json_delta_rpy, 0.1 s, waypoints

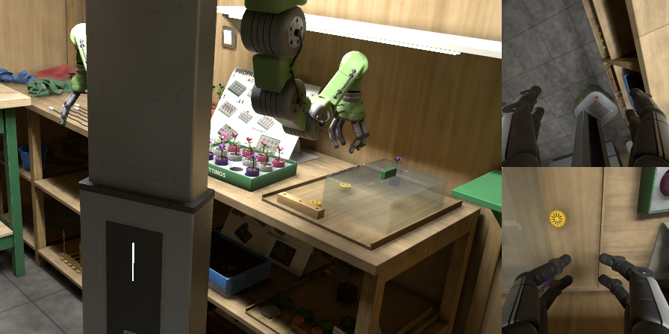R 580 -325 967, 9 -5 -99, 44 90 0, 41, tips 18 -29 147, 18 28 146, -18 29 146, -18 -29 147. L 333 461 981, 0 0 -100, 64 -77 0, 126, tips 18 74 147, 18 -74 147, -18 -74 147, -18 74 147. Base. Camera -1144 -560 1473, 90 29 -33, 33 -94 8

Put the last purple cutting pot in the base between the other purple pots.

{"right": {"position": {"x": 29.8, "y": -101.6, "z": 0.8}, "rotation": {"roll": -0.1, "pitch": -0.4, "yaw": -0.4}, "grip": 0.32, "thumb": {"thumb_x": 0.0, "thumb_y": -0.1, "thumb_z": 0.0}, "index": {"index_x": 0.0, "index_y": -0.7, "index_z": 0.0}, "middle": {"middle_x": 0.0, "middle_y": -0.5, "middle_z": 0.0}, "ring": {"ring_x": 0.0, "ring_y": -0.2, "ring_z": 0.0}}, "left": {"position": {"x": -0.1, "y": 0.3, "z": -0.1}, "rotation": {"roll": 0.0, "pitch": -0.1, "yaw": -0.9}}, "base": {"forward": 0.1, "left": -0.8, "turn_left": 0.0}}
